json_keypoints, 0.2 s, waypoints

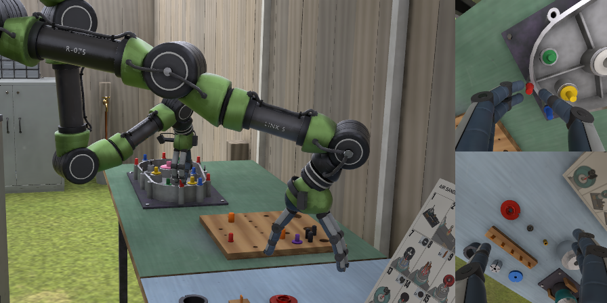R 706 -237 134, 0 -1 -100, 94 -34 0, 126, tips 0 -75 146, 12 74 147, -12 74 147. L 341 485 92, -2 -6 -100, 17 98 -7, 22, tips 0 20 145, 12 -19 146, -12 -19 146. Base. Camera 668 -1392 567, -10 97 -20, 99 11 3
{"right": {"points": [706.7, -235.9, 253.7, 637.6, -211.8, 133.7, 775.1, -261.4, 133.7], "thumb": [0.0, -74.9, 145.6], "index": [11.5, 73.6, 146.7], "middle": [-11.5, 73.6, 146.7]}, "left": {"points": [343.3, 492.4, 211.5, 344.5, 505.6, 90.4, 337.3, 464.1, 93.1], "thumb": [0.0, 20.3, 145.3], "index": [11.5, -18.9, 146.4], "middle": [-11.5, -19.1, 146.3]}, "base": [0.0, 0.0, 0.000]}

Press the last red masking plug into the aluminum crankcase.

{"right": {"points": [706.5, -235.8, 253.7, 637.5, -211.8, 133.7, 774.9, -261.3, 133.7]}, "left": {"points": [344.7, 489.9, 228.8, 345.9, 503.1, 107.7, 338.4, 461.6, 110.5], "thumb": [0.0, 20.4, 145.3], "index": [11.5, -18.8, 146.5], "middle": [-11.5, -19.7, 146.3]}}
